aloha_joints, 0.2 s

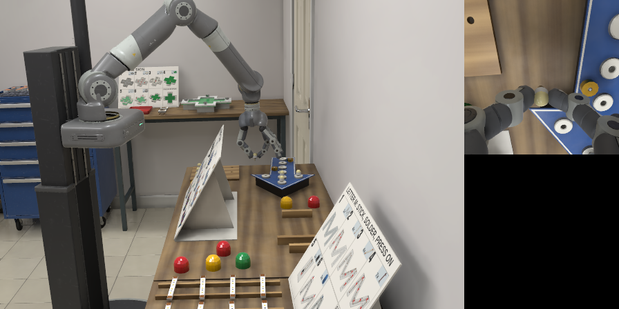R joints -33 45 4 96 -18 42 25, 542 337 113, 5 0 -100, 100 8 5, 12, tips 0 -19 175, 30 99 175, 0 16 177, -30 94 176. Torso joints 861. Base. Camera 872 -1679 700, -20 94 -28, 98 20 -3
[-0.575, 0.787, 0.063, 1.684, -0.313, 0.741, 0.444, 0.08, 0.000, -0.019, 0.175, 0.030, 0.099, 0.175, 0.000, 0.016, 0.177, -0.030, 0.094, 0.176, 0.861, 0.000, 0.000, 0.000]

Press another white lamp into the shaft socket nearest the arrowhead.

[-0.467, 0.862, 0.101, 1.535, -0.352, 0.820, 0.237, 0.00, 0.000, -0.007, 0.170, 0.030, 0.098, 0.175, 0.000, -0.002, 0.169, -0.030, 0.094, 0.176, 0.861, 0.000, 0.000, 0.000]
